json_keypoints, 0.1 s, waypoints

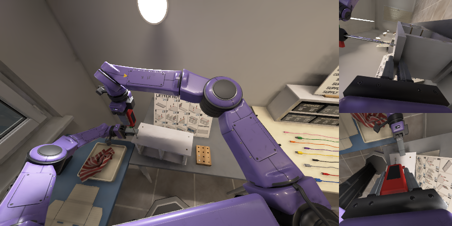R 487 114 355, 0 0 -100, 95 -31 0, 46. L 531 119 164, -24 -97 0, 0 0 -100, 16. Base. Head -10 48. Camera 127 -14 758, 66 -12 -74, -17 -98 0
{"right": {"points": [486.2, 113.9, 474.5, 455.2, 124.3, 354.5, 518.0, 103.8, 354.6]}, "left": {"points": [559.4, 235.8, 163.7, 530.7, 119.2, 146.2, 530.7, 119.3, 181.8]}, "base": [0.0, 0.0, 0.000], "head": [-0.176, 0.839]}

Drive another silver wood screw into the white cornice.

{"right": {"points": [486.8, 112.5, 474.1, 460.7, 122.6, 354.1, 514.0, 105.3, 354.1]}, "left": {"points": [559.7, 234.9, 162.9, 531.0, 118.4, 152.4, 531.0, 118.3, 172.4]}, "head": [-0.167, 0.840]}
